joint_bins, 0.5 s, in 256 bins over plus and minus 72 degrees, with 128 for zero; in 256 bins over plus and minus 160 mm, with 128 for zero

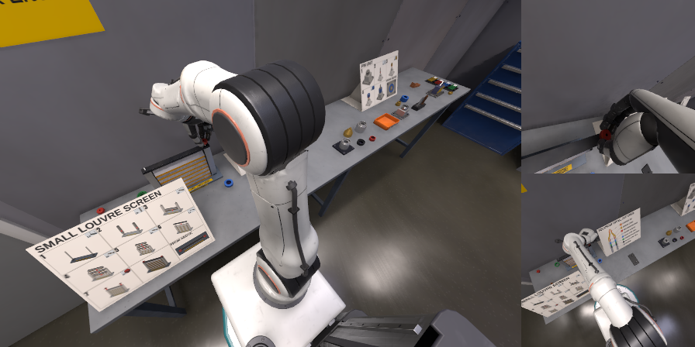R joints -7 8 110 -56 53 63, 638 -20 240, 1 0 -100, 71 -70 0, 18, tips 22 47 176, 34 85 178, 9 87 178, -14 62 79, -31 60 72. Torso joints 538. Base. Head -34 52. Camera 4 115 778, 51 -34 -79, -56 -83 0

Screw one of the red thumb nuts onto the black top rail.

122 139 115 118 159 149 6 128 128 128 128 128 128 128 128 128 128 128 128 128 128 128 128 128 128 128 128 128
